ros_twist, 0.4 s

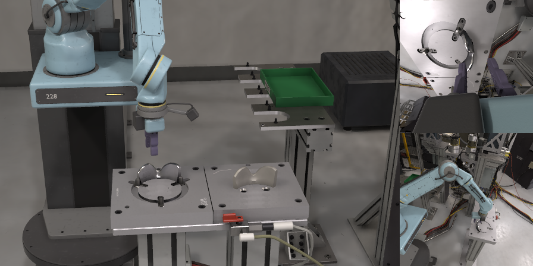R 606 233 840, 0 0 -100, -97 -23 0, 36. Base. Camera 1980 210 1508, -91 9 -42, 9 100 0

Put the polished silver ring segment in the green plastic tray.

twist: {linear: {x: 0.004, y: -0.019, z: -0.037}, angular: {x: 0.00, y: 0.00, z: 0.42}}
gripper: {position: 0.036}
cmd_vel: {linear: {x: 0.000, y: 0.000}, angular: {z: 0.000}}
